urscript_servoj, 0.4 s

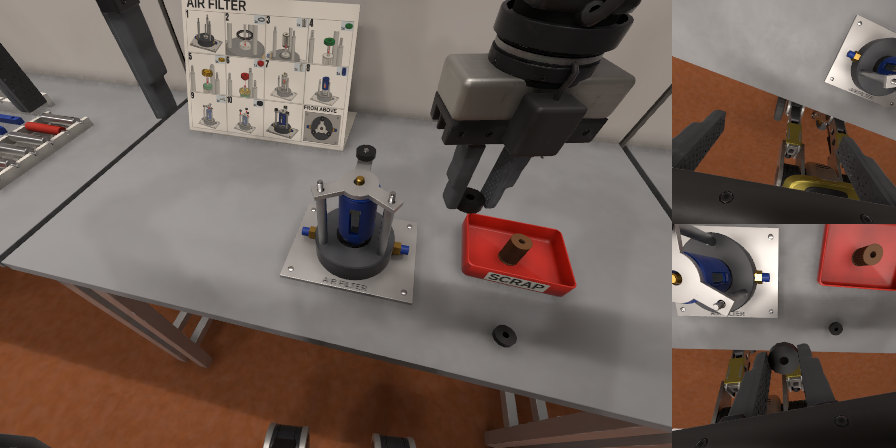R joints 102 38 -77 119 -71 102 -101, 334 -111 228, 0 0 -100, 11 -99 0, 27. L joints -16 134 43 114 -44 89 -134, 331 229 314, 0 0 -100, 0 -100 0, 110. Torso joints 408. Base. Head 5 50. Camera 117 6 427, 64 6 -77, 9 -100 0
servoj([1.7845, 0.6547, -1.3492, 2.0853, -1.2410, 1.7889, -1.7654]) # right
rq_move(191) # right
servoj([-0.2735, 2.3325, 0.7429, 1.9941, -0.7696, 1.5464, -2.3335]) # left
rq_move(0) # left
set_torso([0.408])
set_base([0.000, 0.000, 0.0000])
set_head([0.0860, 0.8733])

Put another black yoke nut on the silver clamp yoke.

servoj([1.7981, 0.3930, -1.4019, 1.8533, -1.2943, 1.7509, -1.7478]) # right
rq_move(221) # right
servoj([-0.2737, 2.3325, 0.7434, 1.9931, -0.7689, 1.5469, -2.3339]) # left
set_base([0.000, 0.000, -0.0002])
set_head([0.0861, 0.8712])
